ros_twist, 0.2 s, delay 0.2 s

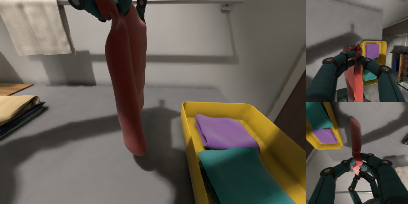R 369 64 1086, 52 -2 -85, 2 100 -1, 4, tips 0 -11 143, 12 10 145, -12 11 145. L 505 65 1084, 27 -30 -91, -5 -95 30, 2, tips 0 10 143, 12 -9 145, -12 -10 145. Base. Head 4 30. Camera 199 7 1060, 86 6 -50, 7 -100 0

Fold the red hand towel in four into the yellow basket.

right_twist: {linear: {x: 0.000, y: 0.000, z: 0.000}, angular: {x: 0.00, y: 0.00, z: 0.00}}
right_gripper: {position: 0.000}
right_thumb: {thumb_x: 0.000, thumb_y: 0.000, thumb_z: 0.000}
right_index: {index_x: 0.000, index_y: 0.000, index_z: 0.000}
right_middle: {middle_x: 0.000, middle_y: 0.000, middle_z: 0.000}
left_twist: {linear: {x: 0.000, y: 0.000, z: 0.000}, angular: {x: 0.00, y: 0.00, z: 0.00}}
left_gripper: {position: 0.000}
left_thumb: {thumb_x: 0.000, thumb_y: 0.000, thumb_z: 0.000}
left_index: {index_x: 0.000, index_y: 0.000, index_z: 0.000}
left_middle: {middle_x: 0.000, middle_y: 0.000, middle_z: 0.000}
cmd_vel: {linear: {x: -0.161, y: -0.143}, angular: {z: -0.01}}
head: {pan: 0.00, tilt: 0.00}
